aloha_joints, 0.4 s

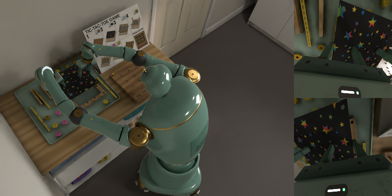R joints 124 -15 -86 26 -115 104 20, 706 78 84, 14 21 -97, -17 -96 -23, 58. L joints 122 25 -86 40 142 -116 44, 739 250 84, 6 -25 -97, -21 -95 23, 57. Torso joints 101. Base. Camera -141 655 1386, 29 -44 -85, -79 -61 5
[2.135, 0.436, -1.505, 0.694, 2.470, -2.030, 0.767, 0.52, 2.157, -0.261, -1.497, 0.456, -2.014, 1.811, 0.353, 0.53, 0.101, 0.000, 0.000, 0.000]

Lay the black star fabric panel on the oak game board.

[2.134, 0.436, -1.502, 0.702, 2.477, -2.028, 0.769, 0.51, 2.156, -0.253, -1.491, 0.474, -2.010, 1.804, 0.362, 0.52, 0.101, -0.003, -0.004, 0.000]
